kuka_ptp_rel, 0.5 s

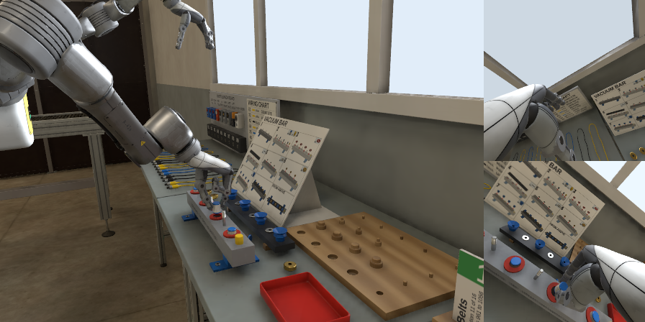R joints 31 100 -73 129 17 -40 96, 486 -471 93, 0 0 -100, 98 -20 0, 7, tips 16 34 134, 17 65 135, 7 49 68, -12 46 60. L joints 111 37 -67 69 -102 90 -124, 674 -30 506, 0 0 -100, -100 0 0, 104, tips 9 10 133, 25 -112 135, 6 -113 135, -11 -113 131. Torso joints 756. Camera 85 -1242 415, 51 82 -24, 84 -54 -5

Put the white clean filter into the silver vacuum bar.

R: PTP_REL {A1 2.70, A2 -0.71, A3 -3.68, A4 -0.78, A5 -1.52, A6 0.25, A7 1.34}
R: GRIP(0.0)
